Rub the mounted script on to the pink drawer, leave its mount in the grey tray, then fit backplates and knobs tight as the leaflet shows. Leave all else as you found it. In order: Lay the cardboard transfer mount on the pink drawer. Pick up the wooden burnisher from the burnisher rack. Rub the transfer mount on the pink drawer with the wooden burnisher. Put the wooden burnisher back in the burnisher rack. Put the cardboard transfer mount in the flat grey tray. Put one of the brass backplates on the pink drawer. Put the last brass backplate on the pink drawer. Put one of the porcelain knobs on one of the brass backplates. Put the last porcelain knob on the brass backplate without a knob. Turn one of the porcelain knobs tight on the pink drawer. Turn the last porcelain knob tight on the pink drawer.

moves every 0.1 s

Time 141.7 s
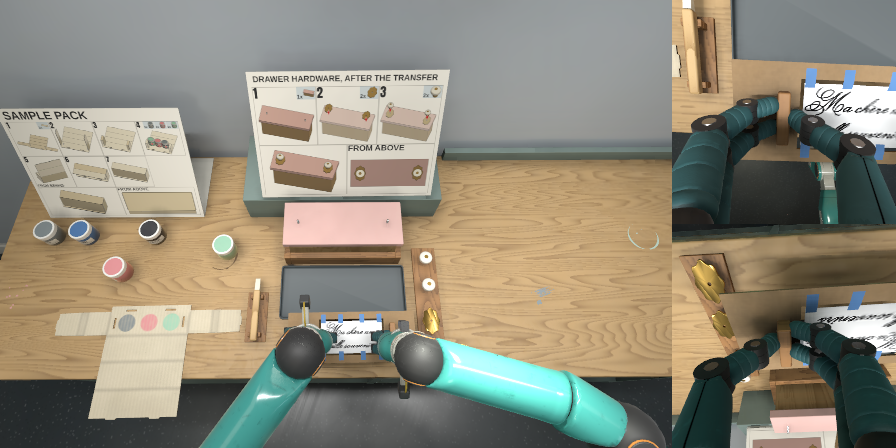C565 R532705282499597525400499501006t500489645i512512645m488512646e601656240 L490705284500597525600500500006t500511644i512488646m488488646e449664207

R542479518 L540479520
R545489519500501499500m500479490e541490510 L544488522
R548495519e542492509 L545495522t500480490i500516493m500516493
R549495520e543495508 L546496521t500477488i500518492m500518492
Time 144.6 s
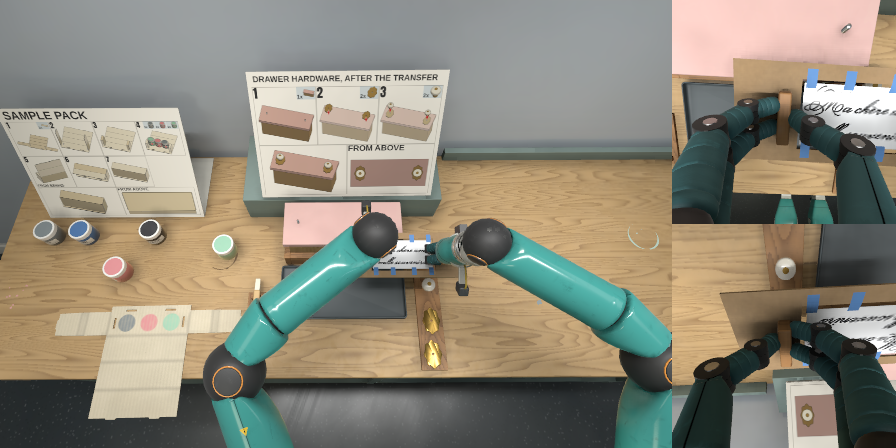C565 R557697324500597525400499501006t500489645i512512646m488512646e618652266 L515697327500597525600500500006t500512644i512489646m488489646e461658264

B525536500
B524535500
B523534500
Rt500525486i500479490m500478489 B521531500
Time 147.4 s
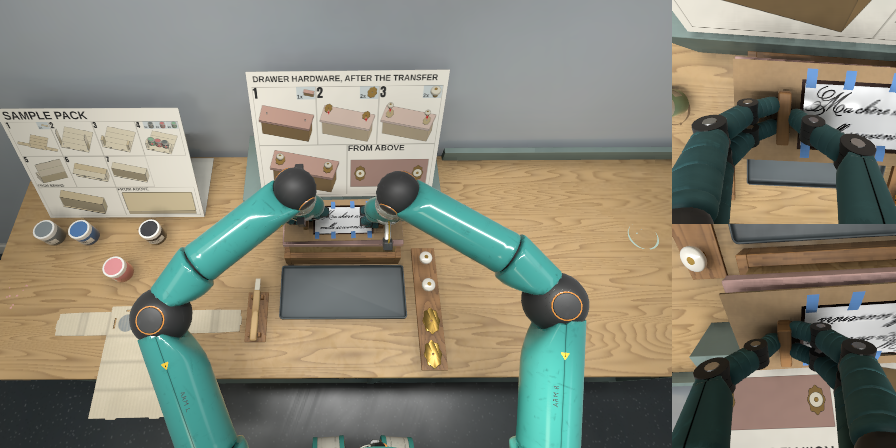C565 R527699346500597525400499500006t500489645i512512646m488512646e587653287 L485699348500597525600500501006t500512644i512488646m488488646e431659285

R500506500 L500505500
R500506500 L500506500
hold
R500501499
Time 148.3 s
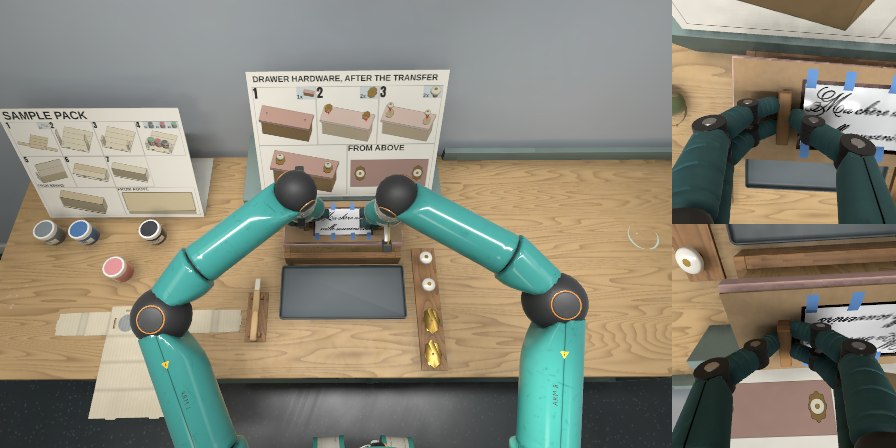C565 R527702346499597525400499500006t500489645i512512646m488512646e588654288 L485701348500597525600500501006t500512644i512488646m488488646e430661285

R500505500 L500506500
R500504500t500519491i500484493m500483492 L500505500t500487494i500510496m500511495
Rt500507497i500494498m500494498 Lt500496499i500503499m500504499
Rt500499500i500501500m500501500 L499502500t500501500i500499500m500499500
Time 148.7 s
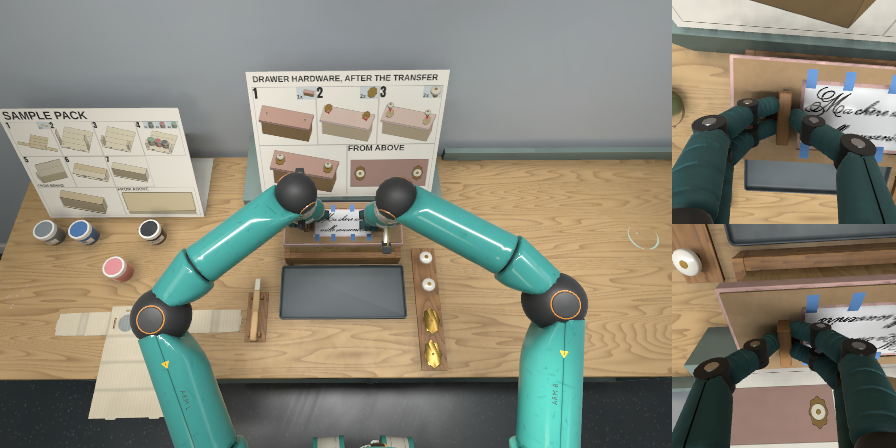C565 R527704346499597525400499500007t500488645i512512646m488512646e588655288 L485703348500597525600500501007t500512645i512488646m488488645e430661285

Rt500498500i500502500m500502500 Lt500502500i500498500m500498500
Rt500497500i500503500m500503500 Lt500503500i500497500m500496500
Rt500496500i500504500m500504500 Lt500504500i500496500m500495501
R500500501500499500500t500491500i500508501m500507500 L500501500t500507500i500494500m500491501
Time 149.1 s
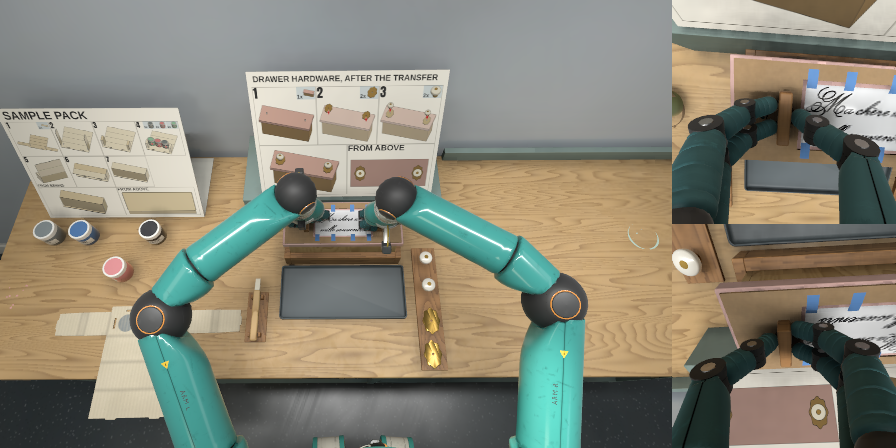C565 R527704346500597525400499500012t500486645i512514645m488515646e588655288 L485703348500597525600500501013t500516645i512485646m488487645e430661285

Rt500490500i500510501m500505500 Li500494501m500490502
Rt500490500i500510501 Lm500489502
Rt500492501i500503501 Lm500490502
Ri500499500 L499500500m500491502
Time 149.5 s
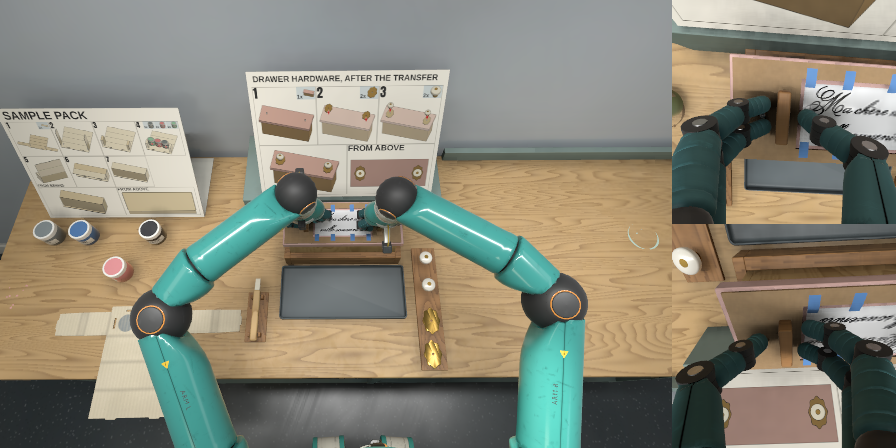C565 R527704346499597525400499500030t500475645i512524647m488520646e588655288 L485703348500597525600500501024t500522645i512480647m488480645e430661285

R500496500t500500501i500497500m500501501 L499493500
R499491500t500503500 L497484498t500505501i500495500m500488502
R499481500t500504500 L493478489t500506500i500493500m500495500
R500476499500501501500t500497500i500505500m500506500 L487479478i500494500m500500499
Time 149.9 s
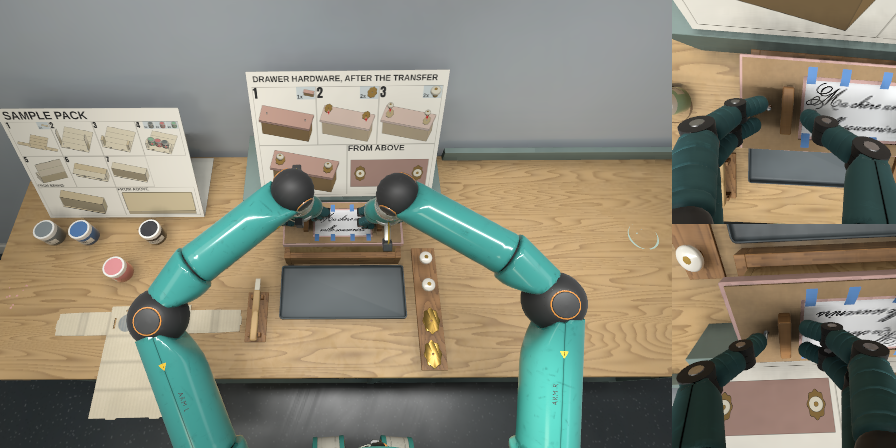C565 R527699346499597525400499500028t500476646i512522647m488521647e587654287 L483697346499597525600500501035t500525646i512476647m488470647e429659283

R500480498500505505500t500495500i500506500m500507500 L480488467499501500500t500503500m500503499
R501488497499508510500i500506500e512495497 L476499461498501500500
R502492497498509512500 L474507459497501500500
R502494497498510512500 L475511459497501500500m500501500
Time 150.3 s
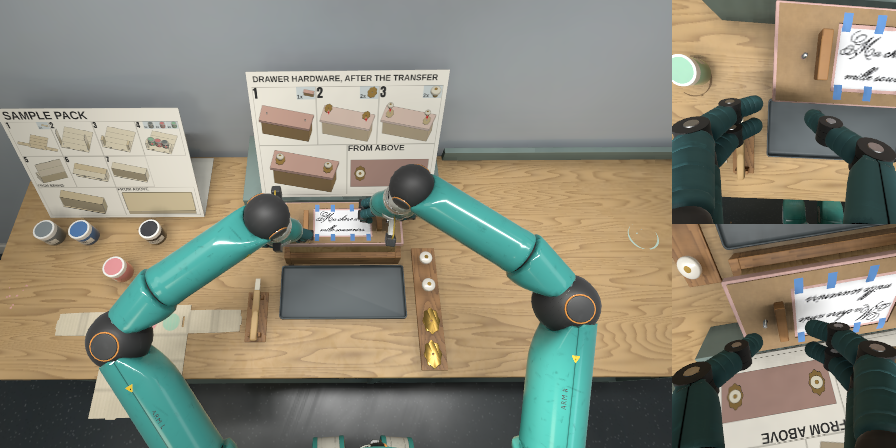C565 R527693345490596525401487509039t500471646i512528647m488528647e591651286 L473696331500597524600500500038t500528645i512473647m488472646e415658274

R501495497497510513500 L474514458497501500500
R500495497497509513500 L475516459497501500500e469503468
R500496498497510512500 L475520461496501500500
R499496497496510512500 L477523464496501500500
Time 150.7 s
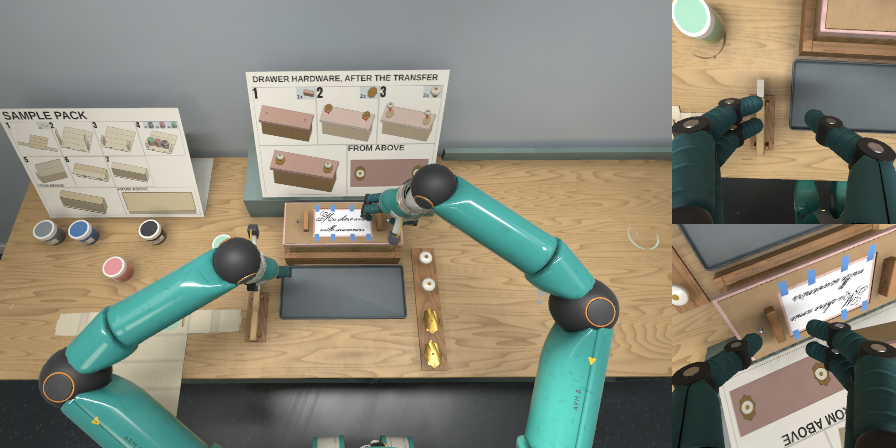C565 R527691344477594524407472523040t500471646i512528647m488528647e599653285 L463702315500598521600500499038t500528645i512473647m488473646e400660261

R499495497495509513500 L480526468497501500500
R498496497495509513500 L484527472
R498497497495509512500 L487526477
R497497497494509512500 L489523482
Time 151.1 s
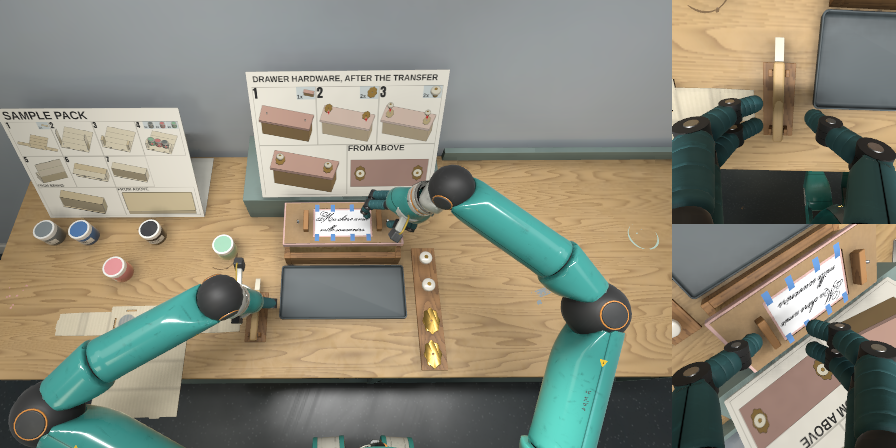C565 R526689342461590522420456540040t500471646i512528647m488528647e605656284 L454714300500598518600500498038t500528645i512473647m488473646e392663249

R497497497494508512500e512504497 L491518486499500500500
R497498496494508511500 L492514489
R498499497496505507500 L496507494
R499500499
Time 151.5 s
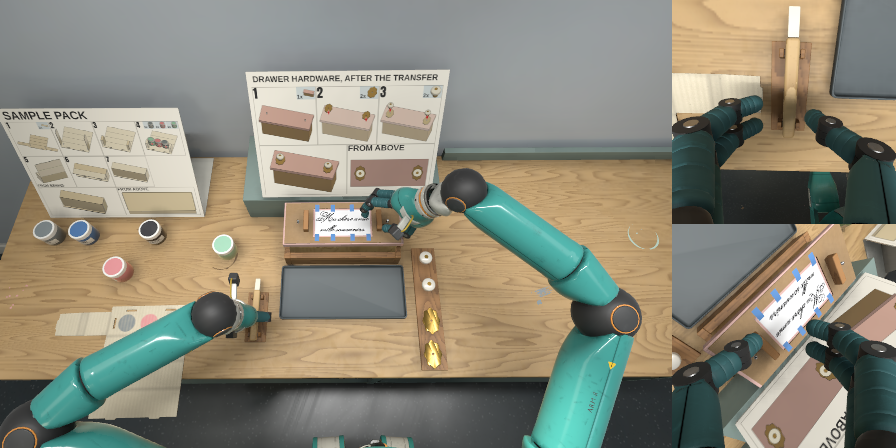C565 R524688341450585520432448552040t500471646i512528647m488528647e609658283 L451720296500598517600500498038t500528645i512473647m488473646e389665243

hold
hold
L502508499
L504517499
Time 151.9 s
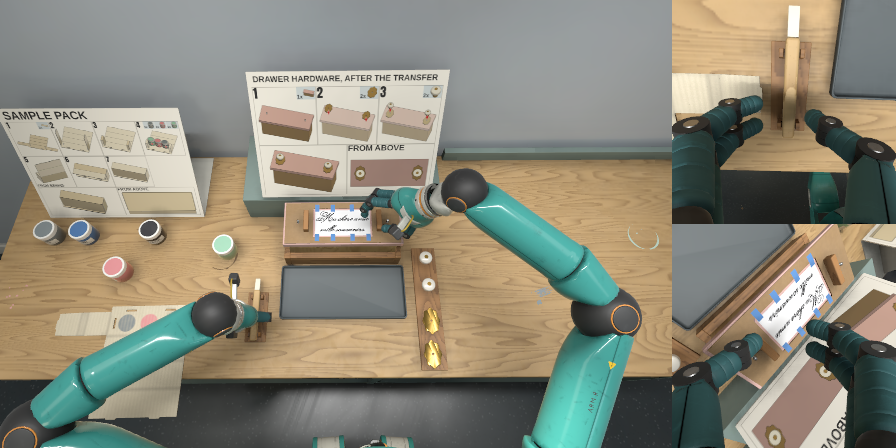C565 R524688341450584520432448552040t500471646i512528647m488528647e609658283 L452721296500599517600500498038t500528645i512473647m488473646e389665243

L504521500500499500500
L502521501
L501518500
L500514500t500496500i500505500m500504500
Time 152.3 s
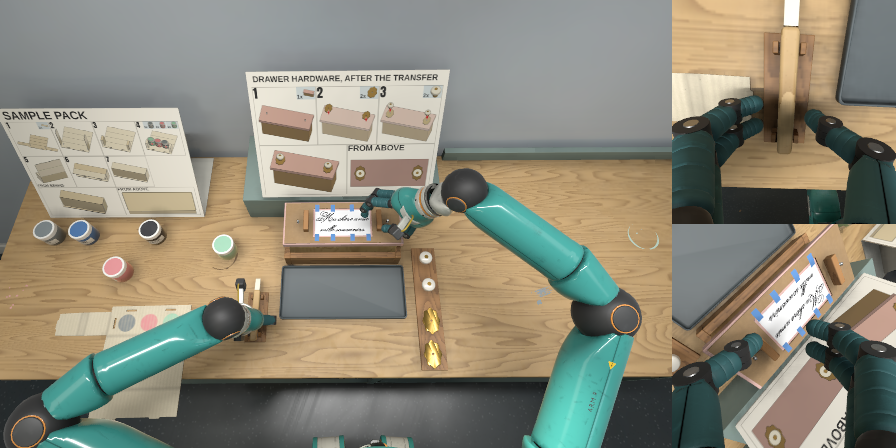C565 R524688341450584520432448552040t500471646i512528647m488528647e609658283 L453730296500599517600500499038t500528645i512473647m488473646e390667246

L500509500t500488500i500512500m500512500
L500504500t500488500i500512500
L501501500t500488500i500512500m500512500
Lt500496499i500504499m500503499
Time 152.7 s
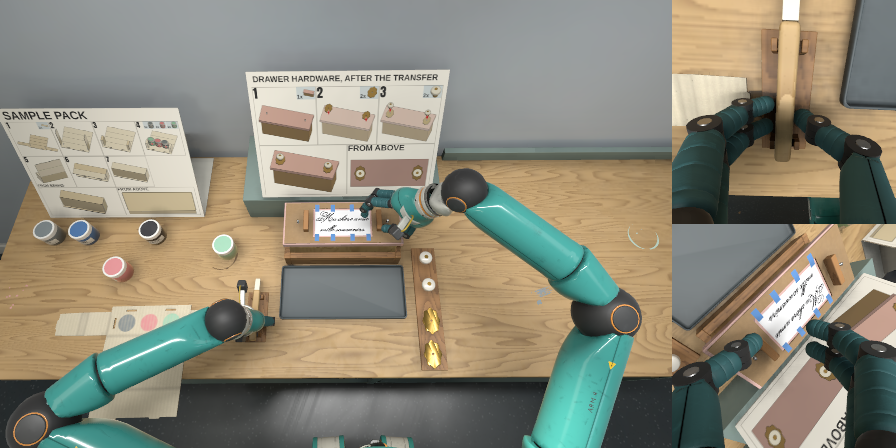C565 R524688341450584520432448552040t500471646i512528647m488528647e609658283 L453733296500599517600500499015t500516646i512484647m488484647e390668246

Lt500488495i500510496m500509497
R499500500500500501500t500501500m500499500 L500499500t500478489i500517492m500516493
R497500502498503504500t500505499i500497499m500496499 L500495500t500473485i500522490m500520491
R494500505495505507500t500502500i500498500m500498500 L500489500m500520491
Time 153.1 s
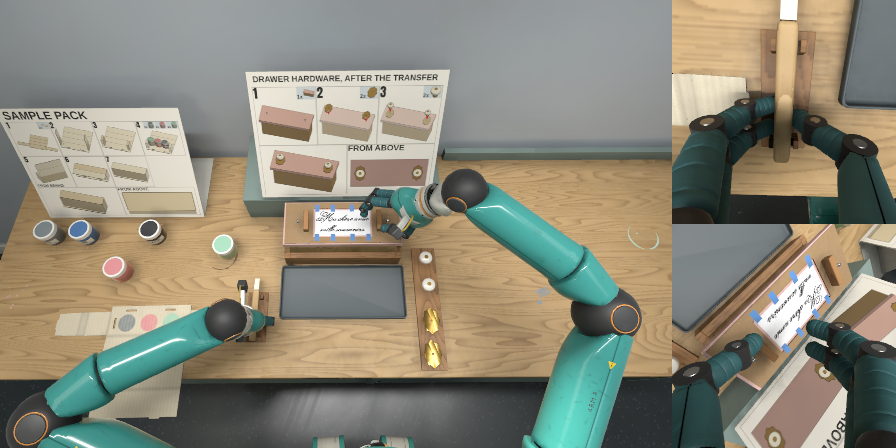C565 R524688341449584520433447552040t500471646i512528647m488528647e609658283 L453732296500599517600500499010t500514645i512486646m488486646e390667246

R493500506494506509500t500505499i500496499m500496499 L500479499t500474485i500523489m500521490
R493501505494506509500t500499500i500499500m500501500 L500470499501502501500
R494500504494506509500m500501500 L501460501504510502500t500475486
R494500504494506509500m500501500 L503454504507520505500e501488495
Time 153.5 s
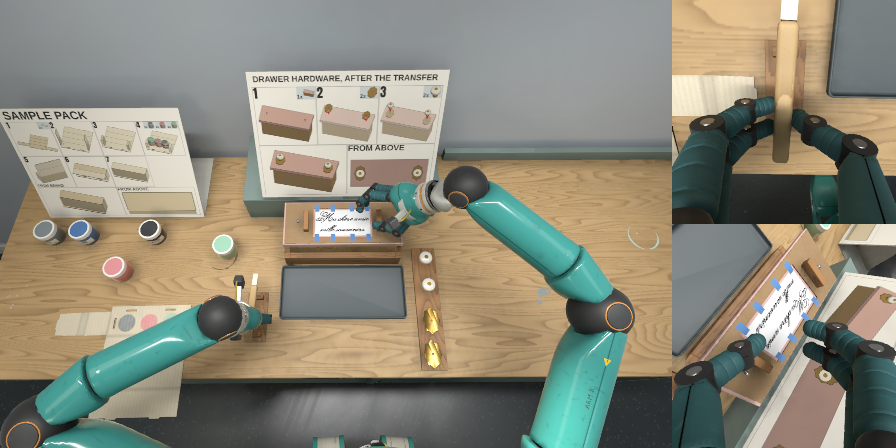C565 R521688343440578517445444562034t500475645i512525646m488525646e609662284 L453722295500598519600501496010t500513644i512486646m488486646e390665244

R494501504493506509500 L505455507511528508500e503488497
R495501504493505509500 L508459510513533510500
R495501504493505509500 L510465512513534512500
R495500503493505509500 L512471512513533514500
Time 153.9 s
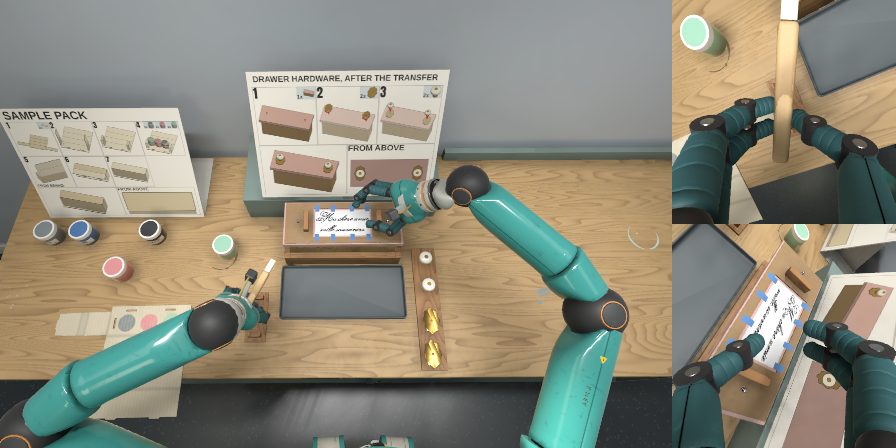C565 R518688345431570515460445573035t500473645i512525646m488526646e610665285 L456701300500593537585520451010t500513644i512486646m488486646e391661244

R495501503493505509500 L514473513514533516500
R495501504492505508500e501507501 L514475514514532517500
R495500504492504508500e500505501 L514477515513531519500
R495501503492504509500 L514478516513530521500
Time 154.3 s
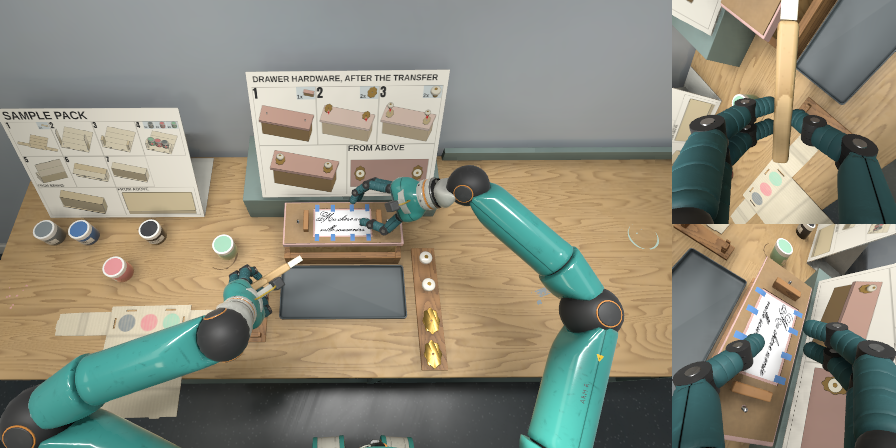C565 R516688346424564513471449581035t500473645i512525646m488526646e610668286 L462691305500584554551547427010t500513644i512486646m488486646e394658249

R495502503492504509500 L515481516513528522500
R495502503492503508500 L515483517513527523500
R494501503492503508500 L515484519514527525500e510495512
R495501503491504508500 L515486521514526526500e510496512
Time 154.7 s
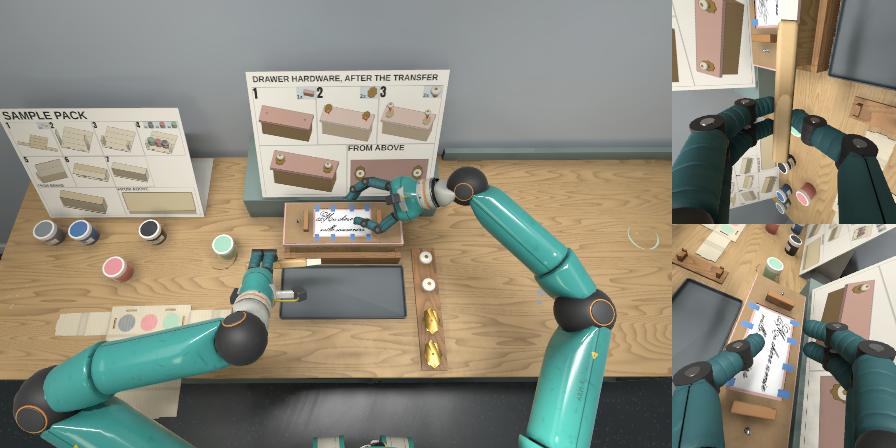C565 R513688348416554510483457589035t500473645i512525646m488526646e610673287 L469682314500570572492571431010t500513644i512486646m488486646e398656255

R495500503491503508500 L517489522513524527500e511497515
R495500504491503508500 L518491523513522528500
R495501504491503508500 L518493524514520530500
R495501504491502508500 L518496525514519531500
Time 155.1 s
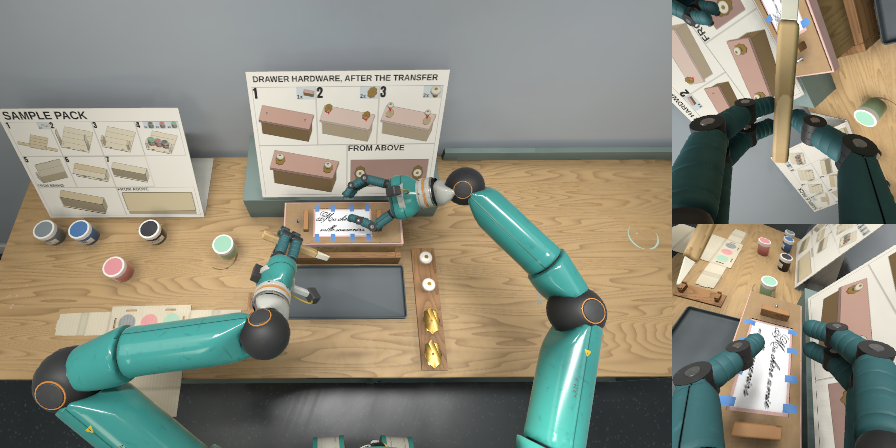C565 R511688349411544507492468594035t500473645i512525646m488526646e609677288 L477677324500554584441568457010t500513644i512486646m488486646e404656262

R495501504491502508500 L518498527514518532500
R494500504491502508500 L519500528513516532500
R494500504491502508500e494516503 L520502529513514533500e519500519
R494500504490502508500e493517503 L520502531513512533500
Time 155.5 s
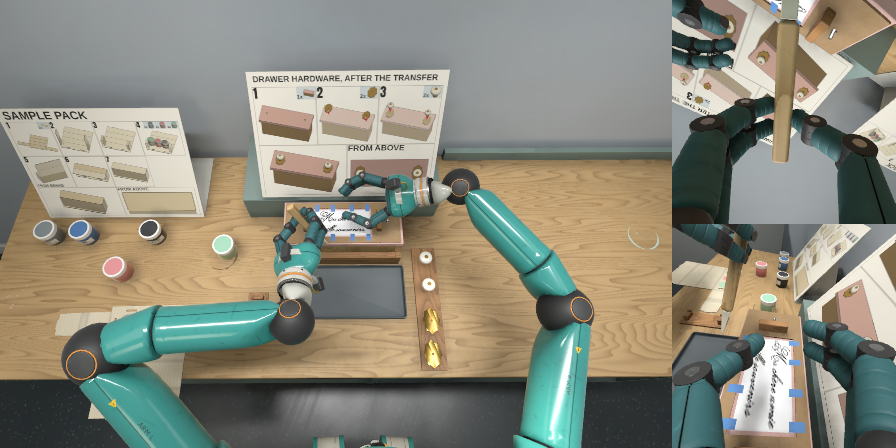C565 R508688351406534504498481598035t500473645i512525646m488526646e607683289 L485677336500535594408537486010t500513644i512486646m488486646e411656271

R493501504490501508500e490519504 L521501531512510530500
R492501504491501507500e489518504 L519501528510507525500e523492514
R491503504490500507500e487519504 L516501524507504516500e521486509
R492500504491500507500e486517503 L512498518503502507500e516487504
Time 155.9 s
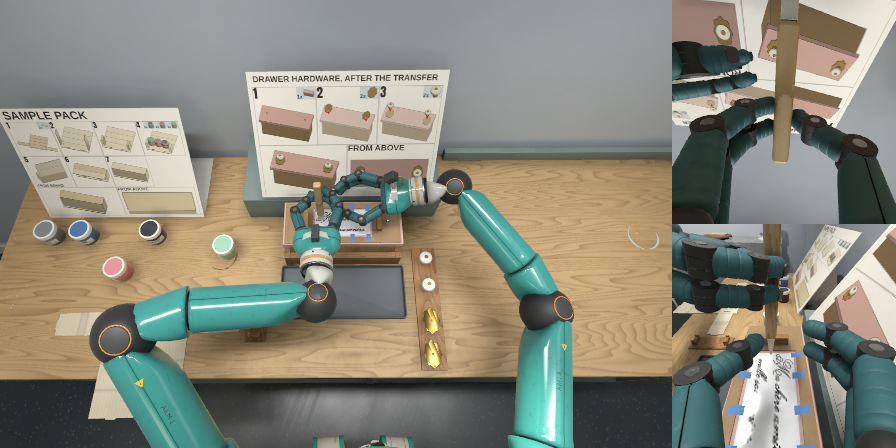C565 R505688353403524501500495600035t500473645i512525646m488526646e602691291 L493677349500521598400502500010t500513644i512486646m488486646e421653277

R495502503494500504500 L506500510501501502500e509493502
hold
hold
hold
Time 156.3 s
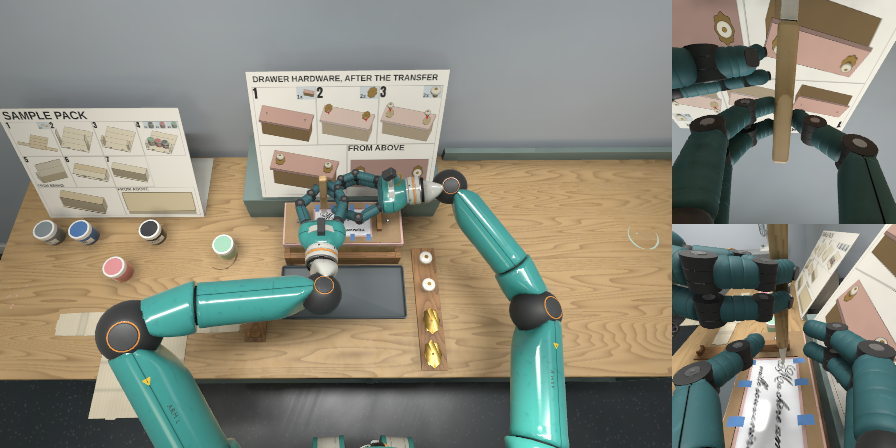C565 R503688353402520500500500600035t500473645i512525646m488526646e600694292 L495677351501520598400500501010t500513644i512486646m488486646e423651277

R489506500 L498502500
R478511500t500503500i500497500m500496500 L497503500499499501500e502495498
R477510500t500511500i500489500m500488500 L496504500499498501500e504493498
R484504500t500511500 L497503500500498501500e504494499
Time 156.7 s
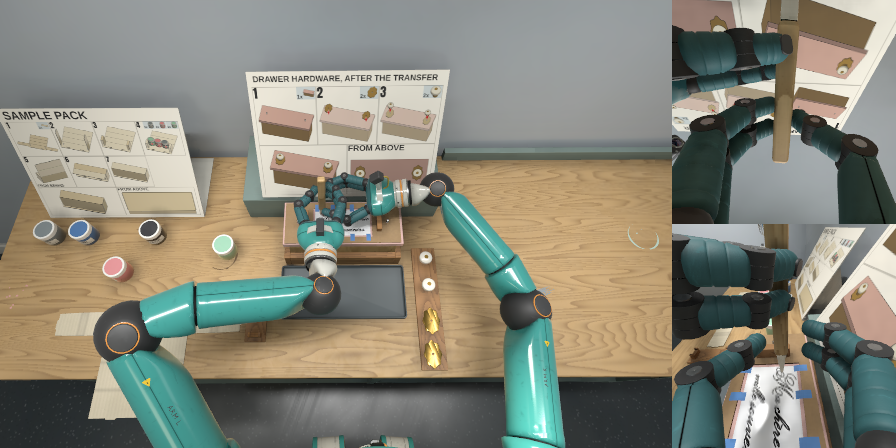C565 R496692353402520500500500600029t500477645i512522646m488522647e595695293 L494678351499520598400499499010t500513644i512486646m488486646e424650277

R493501500t500511500i500489500m500488500 L498502500e502498500
Rt500503499i500498499m500497499 Le501499500
R500501500500501500500t500510495i500494497m500493496
R499501501t500519490i500487494m500487493 L500501501
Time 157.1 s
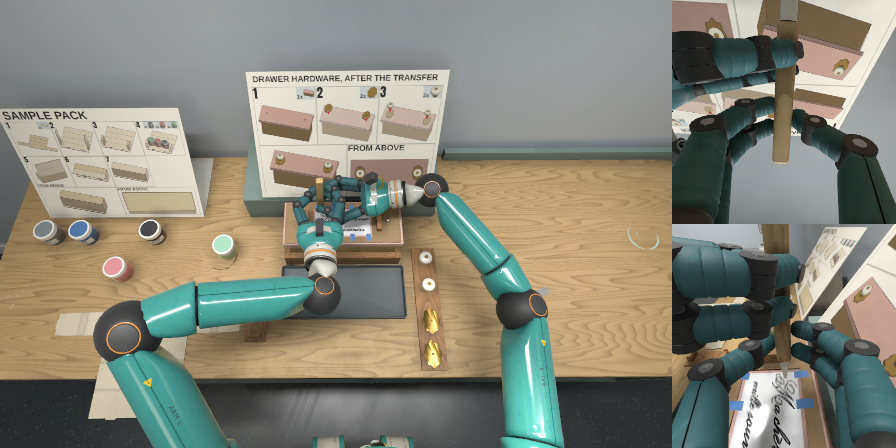C565 R494692353402520500500500600012t500485645i512514645m488513646e594695293 L493678352498520598400498498010t500513644i512486646m488486646e424649276

R496506506t500525486i500482492m500481491 L495506505e500499499
R492511511m500482492 L491511509e498501499
R493511508t500524487i500483493m500481492 L492511507
R497509504 L496509502
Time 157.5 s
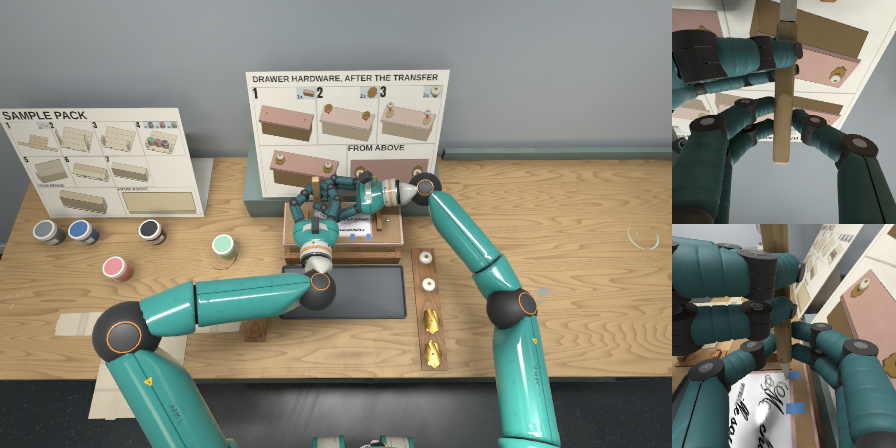C565 R492695356402520500500500600008t500487643i512512644m488512645e589696293 L491681354498520598400498498010t500513644i512486646m488486646e423650276

L499505499
hold
R500504501
hold
hold
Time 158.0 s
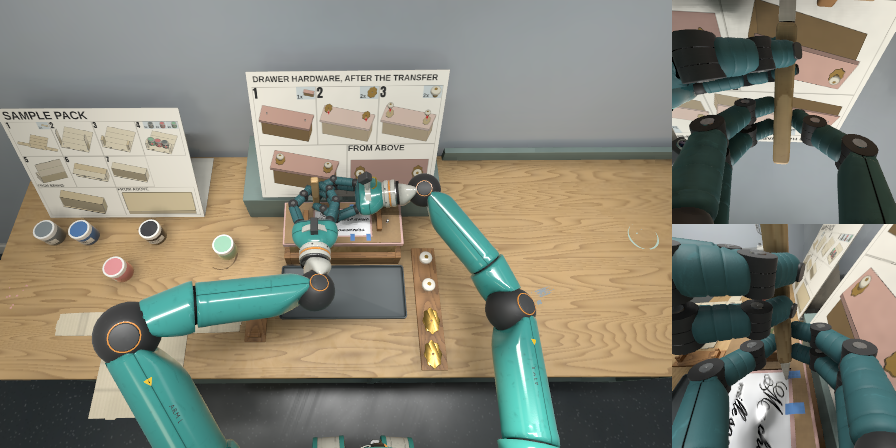C565 R492696356402520501501500600008t500487644i512511645m488512645e589697293 L491682354498519598400499498010t500513644i512486646m488486646e423650276

R501503501 L500503500
R506503501 L505503500
R531502502 L531502501e533487511
R561503503 L559502502e559484520
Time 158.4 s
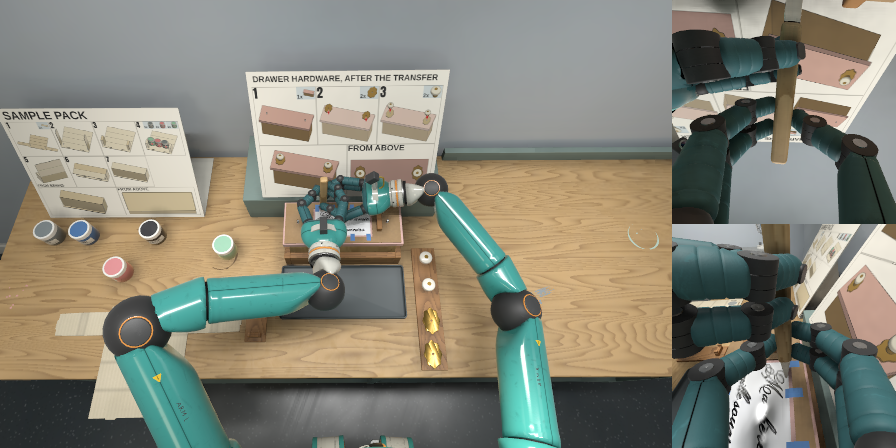C565 R499696356402520501501500600008t500487643i512512645m488512645e592697293 L498682355498520598400499498010t500513644i512486646m488486646e428648278

R579503503 L575502501
R574503502 L571502500
R546503500i500482492m500481491 L543502499
R512503499 L510503498
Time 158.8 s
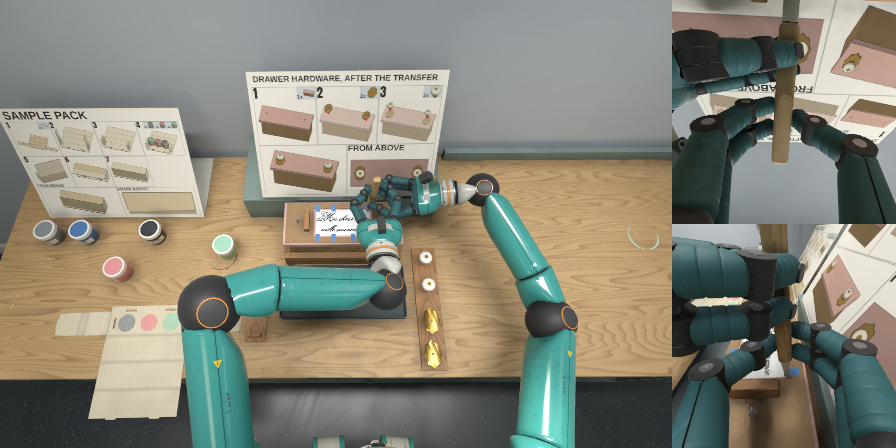C565 R523696356402519501501500600008t500487643i512511645m488512645e609699288 L522682354498520598400498498010t500513644i512486646m488486646e454647285

R471503500 L468503499
R438503501 L437504500
R420505500 L420504500
R423506498 L423504499
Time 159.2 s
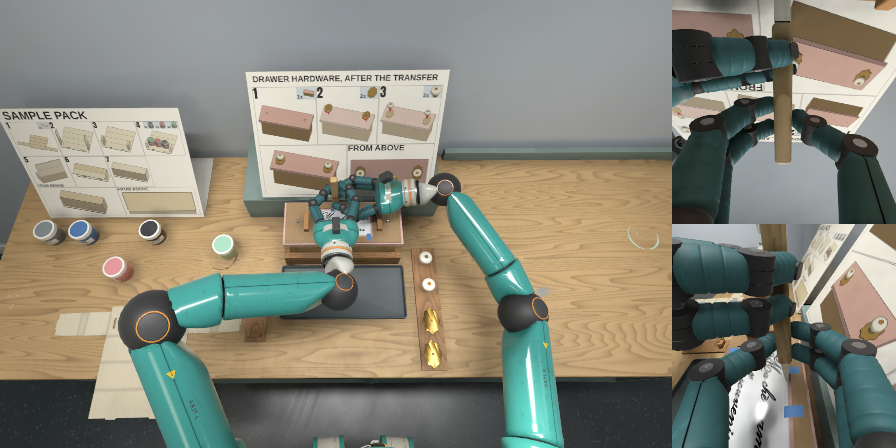C565 R503696357402520501501500600008t500487643i512511645m488512645e596699292 L501682354498519598400499498010t500513644i512486646m488487645e434647280

R451506497 L453504498
R485505498 L489504498t500475487i500525488
R528504500 L532504499
R561504501e545505492 L563504500
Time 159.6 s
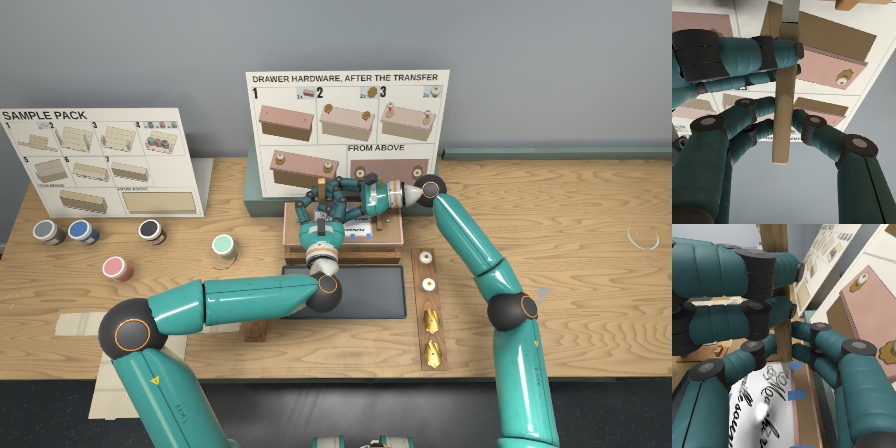C565 R498696356402520501501500600008t500487643i512512645m488512646e591699293 L498682354498519598400499499010t500513644i512487646m488486646e427647277

R579504502e553504487 L578505501
R576504501t500523488i500482491e546503486 L575505501
R549503500e529501490 L546505500
R514503499 L511505499
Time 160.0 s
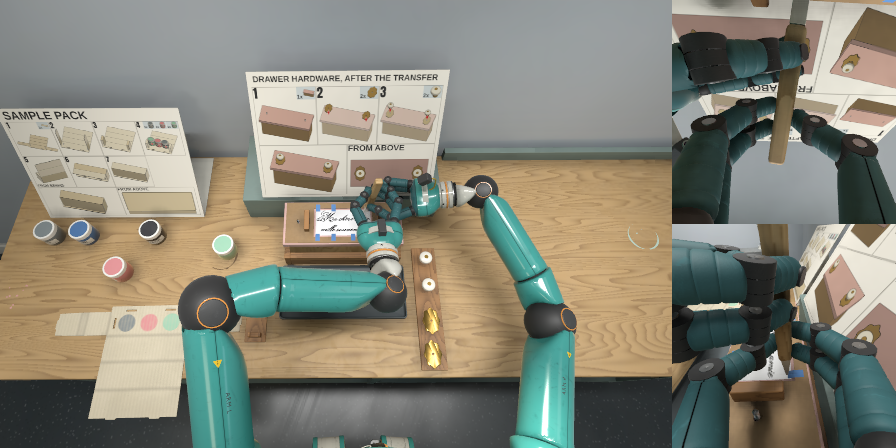C565 R523696355402519501501500600008t500487644i512511645m488512646e609700288 L523682353498519598400498498010t500513644i512487646m488485646e454647285

R473503501 L468505500t500476487i500522489m500523489
R440503501 L437505501
R422502500e450496514 L423504502i500524489m500520491
R423502498e450493511 L424504501
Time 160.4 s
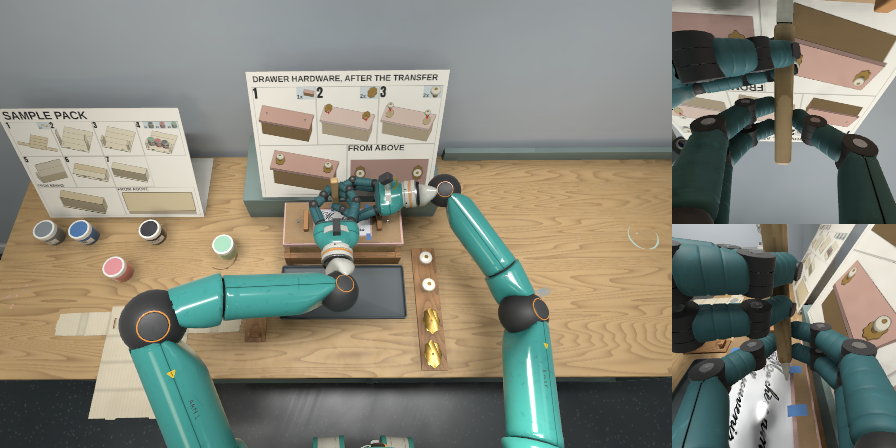C565 R503696356402520501501500600008t500487644i512511645m488512645e596700292 L501682354498519598400499498010t500513645i512486646m488487645e434647280

R452502497 L453504499
R488502497 L489504498
R530502499 L531504499
R562501500 L561504500
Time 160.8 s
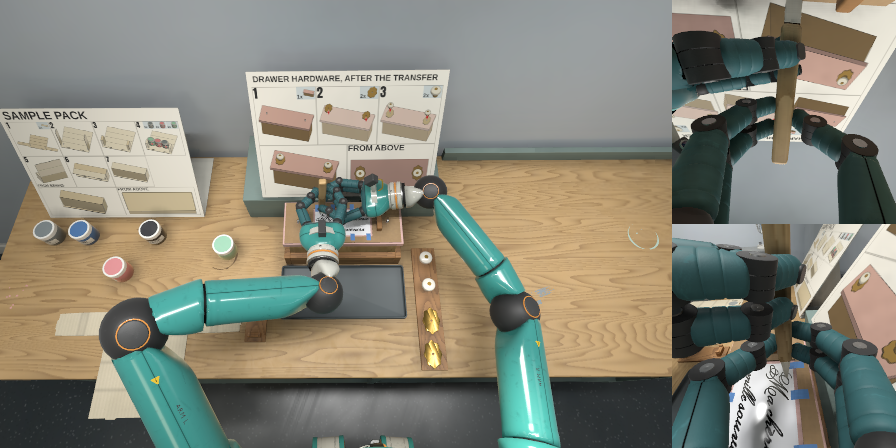C565 R498696355402520501501500600008t500487644i512512645m488512646e592699293 L498682353499519598400499499010t500513644i512487646m488486646e428647277

R578502500e553505486 L576504501
R576502499e548502485 L574504501
R548503499e529501490 L545504500
R512503499t500522489i500480490 L510504499
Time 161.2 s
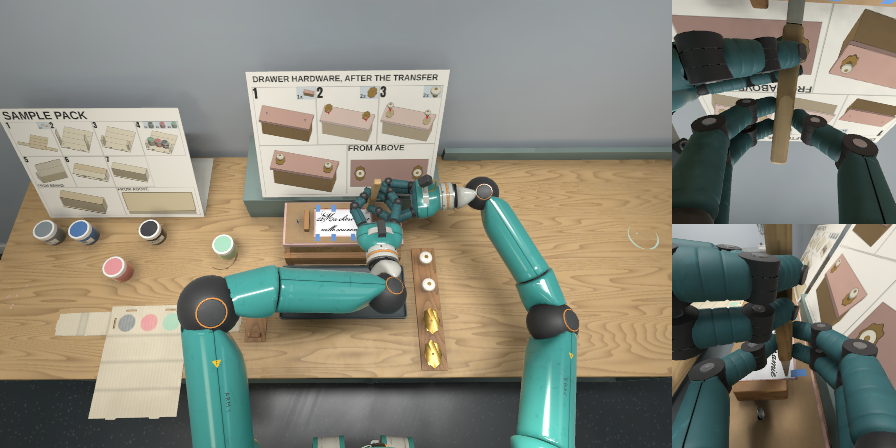C565 R523696354402519501501500600008t500487644i512512645m488512646e610701287 L522682353498520598400498498010t500513644i512487646m488486646e453647285

R471503500 L469504500
R438502501 L440504500
R420503500e449496514 L425505499
R425503498e451494511 L429506498
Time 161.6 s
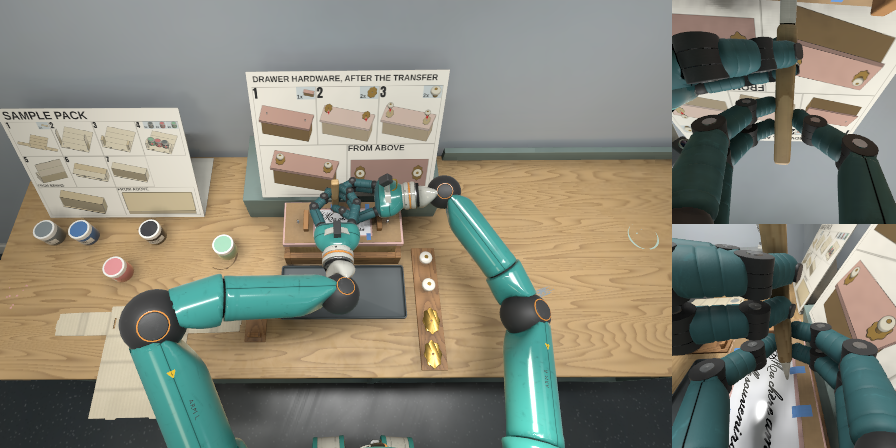C565 R498696355402520501501500600008t500487644i512512645m488512645e597700291 L497682353498519598400499498010t500513645i512487646m488487646e434647280

R452503497 L457506498
L485506500
R495503500 L500506501
hold
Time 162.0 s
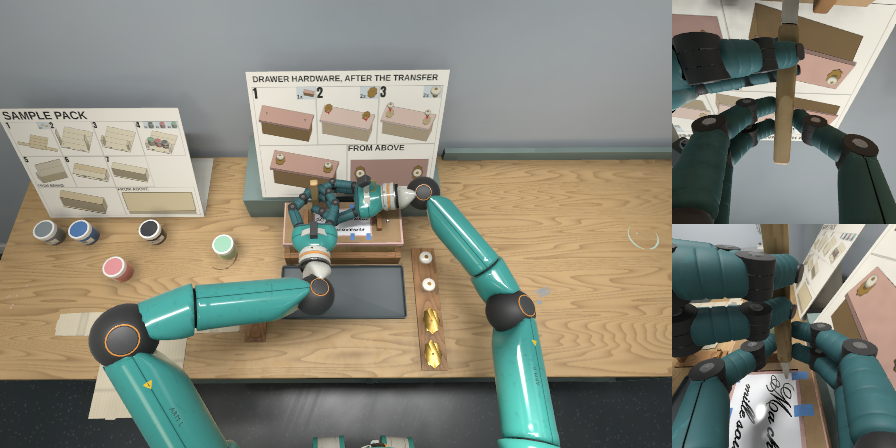C565 R491696355402520501501500600008t500487644i512512645m488512645e589699293 L490683353498519598400499498010t500514645i512487646m488487646e423648275

hold
R497503499 L500505500
R502502499 L506504499
R529502499 L532503500e531493514
